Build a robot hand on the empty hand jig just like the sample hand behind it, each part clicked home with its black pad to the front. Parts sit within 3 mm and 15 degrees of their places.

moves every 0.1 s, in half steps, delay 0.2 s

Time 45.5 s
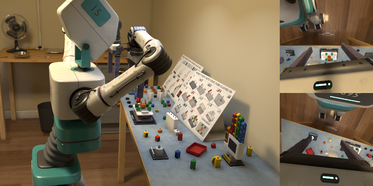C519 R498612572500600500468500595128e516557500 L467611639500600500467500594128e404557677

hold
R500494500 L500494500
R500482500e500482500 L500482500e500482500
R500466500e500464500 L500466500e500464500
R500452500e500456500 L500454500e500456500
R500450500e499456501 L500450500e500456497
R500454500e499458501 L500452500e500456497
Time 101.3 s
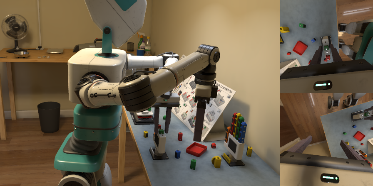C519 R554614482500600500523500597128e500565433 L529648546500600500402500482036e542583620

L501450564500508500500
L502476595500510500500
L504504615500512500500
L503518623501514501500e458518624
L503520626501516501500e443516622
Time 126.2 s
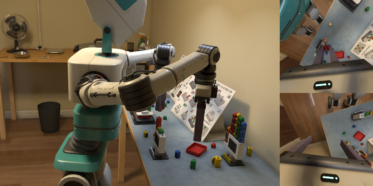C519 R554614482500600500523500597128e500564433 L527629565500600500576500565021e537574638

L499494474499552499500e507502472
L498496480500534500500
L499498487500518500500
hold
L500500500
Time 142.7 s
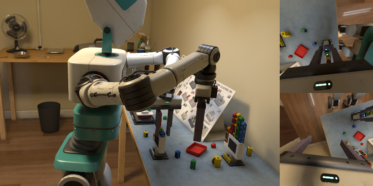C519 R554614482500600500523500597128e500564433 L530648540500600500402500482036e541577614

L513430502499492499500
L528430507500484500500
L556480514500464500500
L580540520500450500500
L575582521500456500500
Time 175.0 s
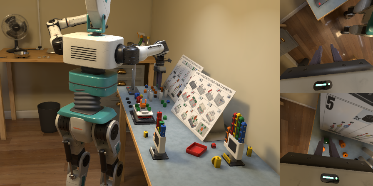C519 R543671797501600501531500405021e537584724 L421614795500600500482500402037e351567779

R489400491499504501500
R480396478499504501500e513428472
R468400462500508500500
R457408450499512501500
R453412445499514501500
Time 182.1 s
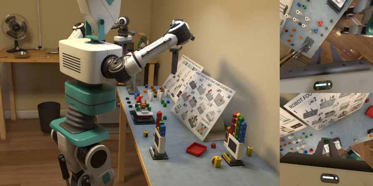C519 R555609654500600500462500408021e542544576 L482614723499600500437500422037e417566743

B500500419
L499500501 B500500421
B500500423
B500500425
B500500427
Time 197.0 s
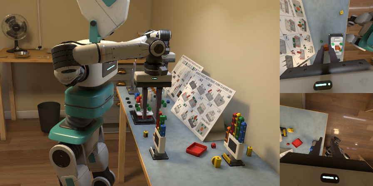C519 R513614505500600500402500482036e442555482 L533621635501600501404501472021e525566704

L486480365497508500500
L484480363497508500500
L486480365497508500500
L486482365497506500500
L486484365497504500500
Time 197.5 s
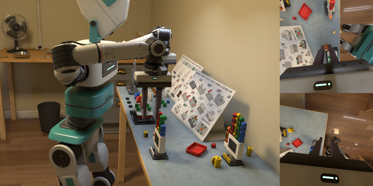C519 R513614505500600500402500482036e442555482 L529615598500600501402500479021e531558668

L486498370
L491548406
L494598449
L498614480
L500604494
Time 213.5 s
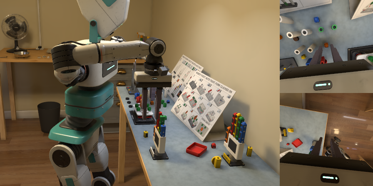C519 R513614505500600500402500482036e442555482 L527663710501600500515500401036e461586746

L500490500500596503500
L500506500500602503500
L500512500500602500500
L500510500500600500500e497504503
L500510500500590500500
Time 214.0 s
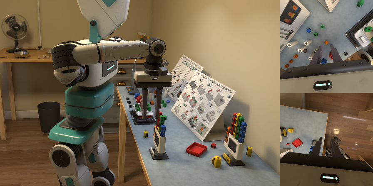C519 R513614505500600500402500482036e442555482 L527656710500600500440500420036e461586746

L503512500500578500500
L501512501500558500500
L500510500500536500500
L500506500500518500500
hold
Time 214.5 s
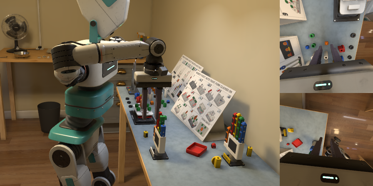C519 R513614505500600500402500482036e442555482 L527659710500600500402500479036e461586746

L500500500
hold
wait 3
L499526499499498501500
L497554500
L499564501500498500500
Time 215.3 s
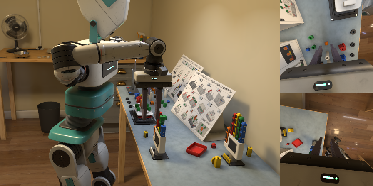C519 R513614505500600500402500482036e442555482 L527660710501600500401501484036e462586746

L500560500
L499546499e510508502
L500530500
hold
L499504501
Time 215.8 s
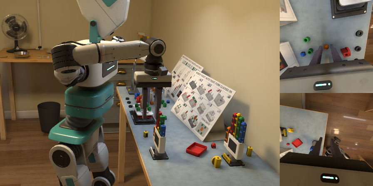C519 R513614505500600500402500482036e442555482 L527675710500600500402500482036e465586745

hold
L499500499500500500464
hold
hold
hold
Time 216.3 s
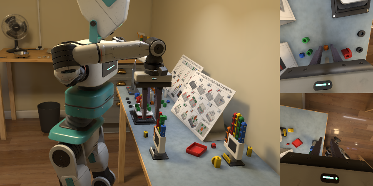C519 R513614505500600500402500482036e442555482 L527676710500600500402500482033e464586745

hold
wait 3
L501476501
L501448501
L500420500
L500402494
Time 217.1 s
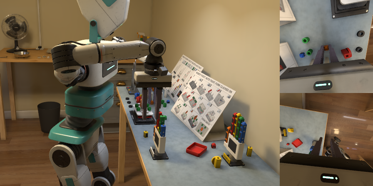C519 R513614505500600500402500482036e442555482 L527672710500600500402500482021e463586745

L500394479
L500398455
L498424421
L500454390
L501468378
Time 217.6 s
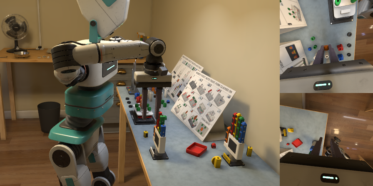C519 R513614505500600500402500482036e442555482 L527646703501600500402501482021e467586745

L501470375
L500470374
L500470374e621482440
L499470377
L499470377
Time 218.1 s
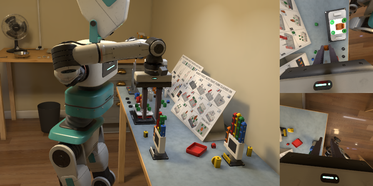C519 R513614505500600500402500482036e442555482 L526637669500600501402500482021e500584734

L500472374
L501470375
L501470375
L501470375e560466384
L499470377e546466381
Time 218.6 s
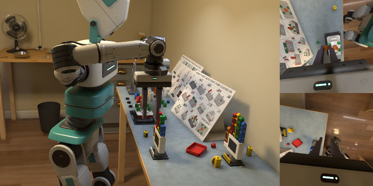C519 R513614505500600500402500482036e442555482 L526629636500600501402500482021e527577705

L499470377e533470381
L501472375e520470379
L502470374
L501470375
L502472377
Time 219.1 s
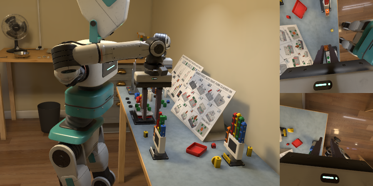C519 R513614505500600500402500482036e442555482 L525621602499600501402499482021e534568671

L504478376
L503492381
L503544419
L506594462
L506608489
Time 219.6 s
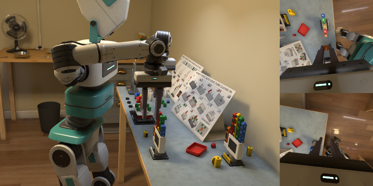C519 R513614505500600500402500482036e442555482 L524616569499600501402499482021e529566641

L504596499
L501572501
L501546501
L501522501
hold
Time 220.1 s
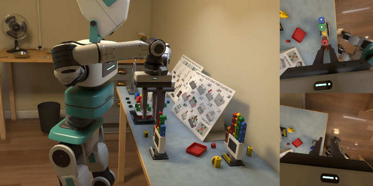C519 R513614505500600500402500482036e442555482 L525641566500600500402500482021e532577641

hold
L501500499
hold
L500500500
hold
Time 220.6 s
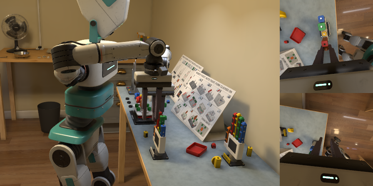C519 R513614505500600500402500482036e442555482 L525642567500600500402500482021e532577641

hold
L500510500
L501522499
L501524499
L499520499
L497518500
L500516500
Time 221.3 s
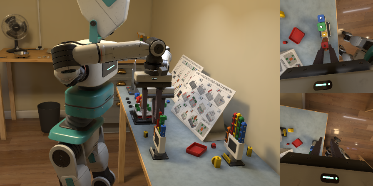C519 R513614505500600500402500482036e442555482 L525646566500600500402500482021e532580641

L500512500
L500512500500498500500
hold
hold
L500514500
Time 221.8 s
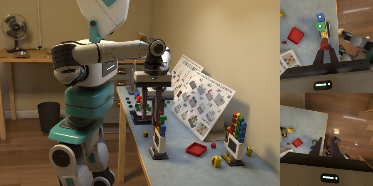C519 R513614505500600500402500482036e442555482 L525648566500600500402500481021e532580641

L500518500
L500520500
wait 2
L500506500
L500498500
L500496500
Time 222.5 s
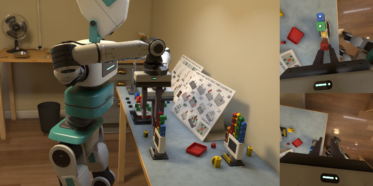C519 R513614505500600500402500482036e442555482 L525649566500600500402500481021e532581641

hold
hold
hold
hold
L501506499
L500514500
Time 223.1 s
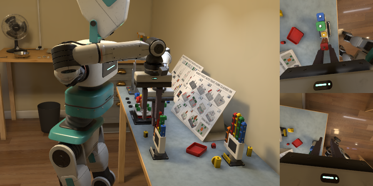C519 R513614505500600500402500482036e442555482 L525649566500600500402500481021e532581641

L500516500
L500514500
L500508500
L500502500500500500515
hold
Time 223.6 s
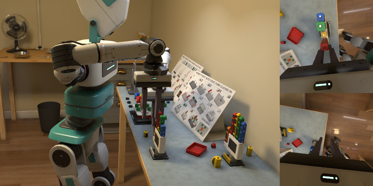C519 R513614505500600500402500482036e442555482 L525649566500600500402500481021e532581641

L500500500
hold
hold
hold
hold
hold
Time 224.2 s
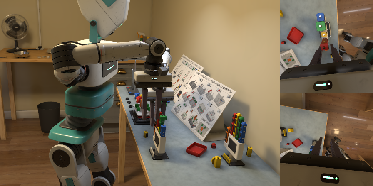C519 R513614505500600500402500482036e442555482 L525649566500600500402500481036e532581641

L500476500
L500446500
L500418500
L500402503
L499398523501498501500
L497410548501494501500
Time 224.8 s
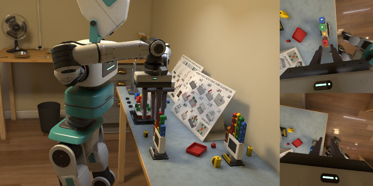C519 R513614505500600500402500482036e442555482 L525632567501600499402500481036e531572642

L498452585500490500500
L497494613500486500500
L496516627501484501500
L496522630501484501500
L496522630501484501500
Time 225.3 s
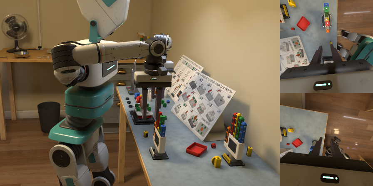C519 R513614505500600500402500482036e442555482 L525622591501600499404500471036e534568664

L495522631503484503500
L493522630503484503500e469516624
L495522629504482502500
L495522629503482500500
L496522630501484501500
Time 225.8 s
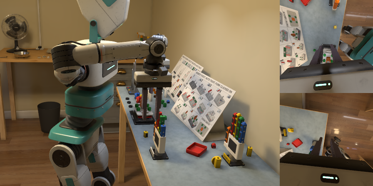C519 R513614505500600500402500482036e442555482 L524627626501600499410500457036e529573700

L496522630501484501500
L495522629503484503500
L495522629503484503500
L495520631503484500500
L496520630503484500500
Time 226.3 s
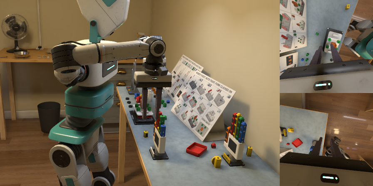C519 R513614505500600500402500482036e442555482 L523633661500600499417499444036e503582732

L495520629503484500500
L496522630501484501500
Re500500500 L496520630501484501500e383520522
L496520630503484500500e400518509
L498520629503484500500e413516503
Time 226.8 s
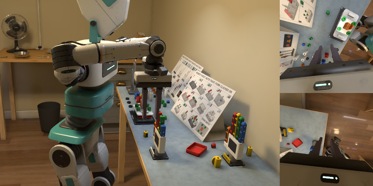C519 R513614505500600500402500482036e442555482 L522638696500600499427499432036e468588745

L496522630503484500500e425510498
L497522632503484500500e442506496
L497520632503484500500e458500495
L496520630503484500500e472502496
L496522630503484500500e482500498
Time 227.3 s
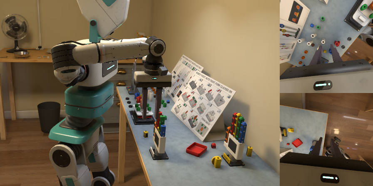C519 R513614505500600500402500482036e442555482 L521643731500600499438499421036e449590745

L497522632503484500500e497498500
L497520632503482500500e510498502
L497520632503484500500e518496502
L497520632504486499500e531494504
L497520632504488499500e545494505
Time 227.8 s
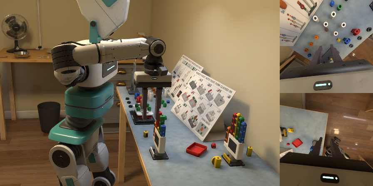C519 R513613505500600500402500482036e442555482 L521648766500600498451498413036e449590745

L496524624503492500500e554494503
L498528615e567496499
L498546588
L500570554
L500570530
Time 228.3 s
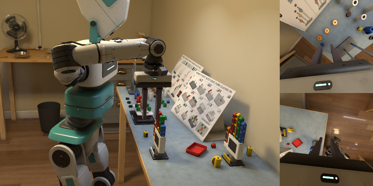C519 R513614505500600500402500482036e442555482 L520656796500600498457498410036e465589745

L501552513
L501528504
L500510503
hold
L500500500
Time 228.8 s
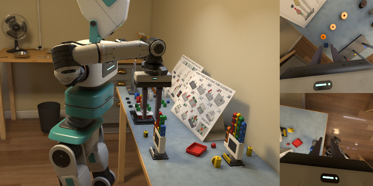C519 R513614505500600500402500482036e442555482 L520668799500600499457499410036e470589745

hold
hold
hold
L500512500
L503524500501500499500
L503528500
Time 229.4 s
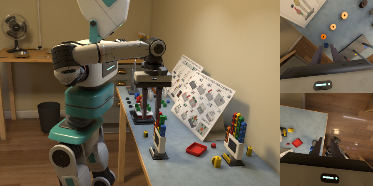C519 R513614505500600500402500482036e442555482 L520668799500600500457500410036e470590745

L501526499
L500524500
L500522500
L500514500
hold
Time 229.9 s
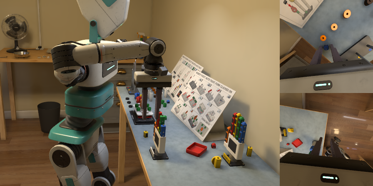C519 R513614505500600500402500482036e442555482 L520676799500600500456500410036e471590745

L500500500
L500500500500500500464
hold
hold
hold
hold
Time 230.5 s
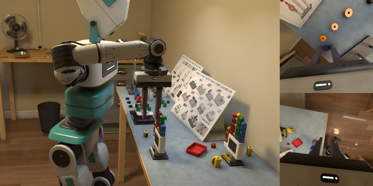C519 R513614505500600500402500482036e442555482 L520677799501600500457501410021e472590744

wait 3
L500474500
L500444500
L499418499
L500400494e484498503
L506396473500502503500
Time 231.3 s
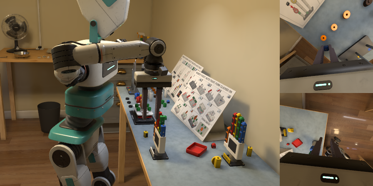C519 R513614505500600500402500482036e442555482 L520669799501600500456501410021e468589745

L514404444500506503500
L522434410500512503500
L527464384499514501500
L528478370497516500500e466508498
L525480367497516500500e480512499
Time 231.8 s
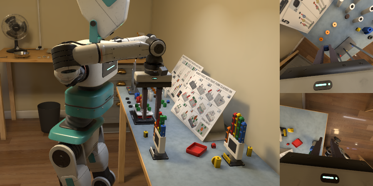C519 R513614505500600500402500482036e442555482 L524646785500600502451501413021e459588746

L523480367497516500500
L521480365496516501500
L518482365496516501500
L516482365496516501500e527500500
L511480366499516501500e535502500
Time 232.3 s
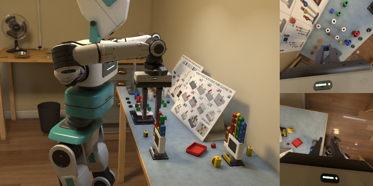C519 R513614505500600500402500482036e442555482 L530640749501600502439502421021e457589746

L510480365499516501500e545498500
L504480364496516501500e555494496
L503480363496516501500
L500480365499516501500
L497482365499516501500
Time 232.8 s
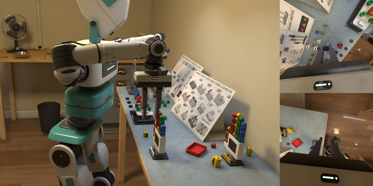C519 R513613505500600500402500482036e442555482 L533634713501600501428501431021e470588745

L493480364497516500500
L490480364496516501500
L486480365497516503500
L483482365499516501500e610468436
L482480366499516501500e606462423
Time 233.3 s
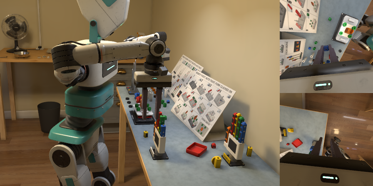C519 R513614505500600500402500482036e442555482 L531629677501600501418501442021e496583736

L479480366499516501500e601462412
L476480366497516500500
L474480370497514500500
L473482384499510501500
L474486400
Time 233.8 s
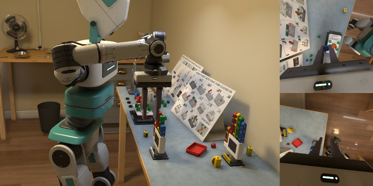C519 R513614505500600500402500482036e442555482 L526623641501600501411502455021e523573710

L480490427
L487494453
L494498476
hold
L500500500
